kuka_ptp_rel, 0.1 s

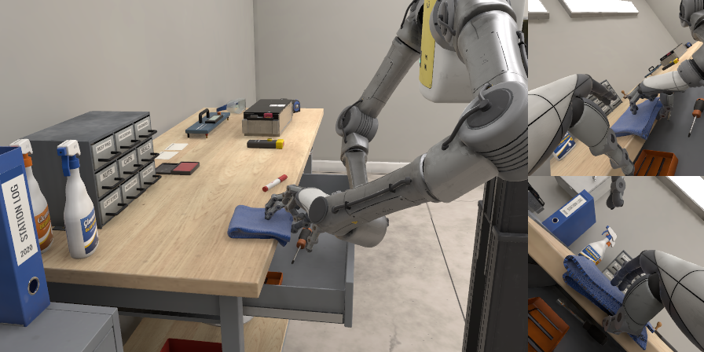R joints 34 8 -105 75 -55 -88 110, 476 108 161, 78 3 -63, 60 24 76, 55, tips 13 15 134, 26 86 135, 7 87 135, -11 44 71. L joints -2 72 -42 110 -159 -24 -153, 402 252 229, 44 -50 -74, -49 56 -67, 104, tips 9 10 133, 26 -112 135, 7 -112 135, -11 -44 71. Torso joints 924. Camera 282 1288 688, 18 -93 -32, -98 -18 -3

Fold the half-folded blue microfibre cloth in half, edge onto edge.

R: PTP_REL {A1 0.00, A2 -0.10, A3 0.05, A4 -0.18, A5 -0.06, A6 -0.20, A7 -0.36}
